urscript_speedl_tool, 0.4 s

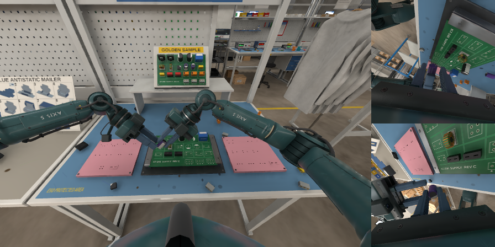R -79 333 307, -68 70 -21, 73 67 -15, 20. L -114 336 306, 72 68 -15, -4 26 96, 32. Base. Camera 479, 0 63 78, 100 0 0

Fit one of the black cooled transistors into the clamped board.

speedl(in_tool([0.097, 0.104, -0.040, -0.83, 0.36, 0.20]), a=5) # right
rq_move(255) # right
speedl(in_tool([0.137, 0.065, -0.153, -0.16, 0.31, -0.41]), a=5) # left
rq_move(97) # left
set_base([0.000, 0.000, 0.000])
